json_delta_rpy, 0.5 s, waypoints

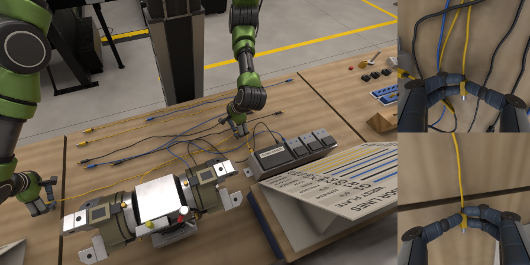R 434 -638 19, 22 0 -98, 98 -1 22, 4, tips 0 -11 128, 12 9 131, -12 11 131. L 401 88 19, 21 3 -98, -97 -13 -22, 4, tips 0 10 127, 12 -11 130, -12 -12 131. Base. Camera 757 -206 691, -52 18 -84, 35 94 -1

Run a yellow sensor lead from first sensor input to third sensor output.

{"right": {"position": {"x": 0.2, "y": 0.1, "z": 0.0}, "grip": 0.00, "thumb": {"thumb_x": 0.0, "thumb_y": 8.3, "thumb_z": -3.5}, "index": {"index_x": 0.0, "index_y": -9.5, "index_z": -6.9}, "middle": {"middle_x": 0.0, "middle_y": -14.0, "middle_z": -11.0}}, "left": {"position": {"x": -0.1, "y": 0.1, "z": 0.5}, "grip": 0.00, "thumb": {"thumb_x": 0.0, "thumb_y": -6.3, "thumb_z": -3.0}, "index": {"index_x": 0.0, "index_y": 6.4, "index_z": -3.1}, "middle": {"middle_x": 0.0, "middle_y": 7.4, "middle_z": -4.1}}, "base": {"forward": 0.1, "left": 0.0, "turn_left": 0.0}}
